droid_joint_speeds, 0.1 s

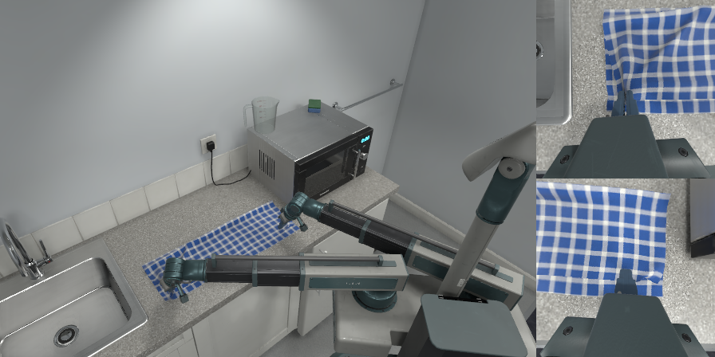R joints -64 140 142 -9 -66 24, 420 519 941, 31 30 -90, 67 -74 -2, 0. L joints 96 127 129 20 -74 -51, 54 896 940, 31 30 -90, 74 -68 2, 3. Torso joints 668. Camera -704 448 2107, 78 9 -62, 12 -99 0

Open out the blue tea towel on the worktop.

[0.00, -0.010, -0.010, -0.07, 0.05, 0.06, 0.86, 0.00, -0.001, 0.000, 0.00, 0.00, 0.00, 0.94, 0.001]
